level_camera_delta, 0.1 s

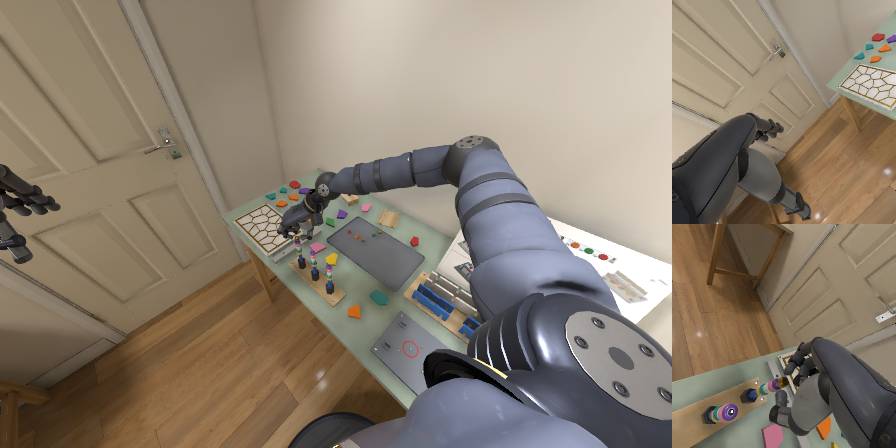R -121 520 478, 1 100 1, -100 1 9, 12, tips 17 28 107, 17 66 108, 6 43 74, -10 40 66, -21 39 60. L -441 229 235, 0 100 0, 51 0 -86, 96, tips 15 12 123, 21 -106 124, 4 -106 125, -13 -107 122, -28 -104 102. Base. Head -31 44. Camera 668, 0 69 73, 100 0 0

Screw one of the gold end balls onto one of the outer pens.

R499500499500465500501t500500500i500500500m500500500r500500500l500500500 L499500500 B500500500 E501500
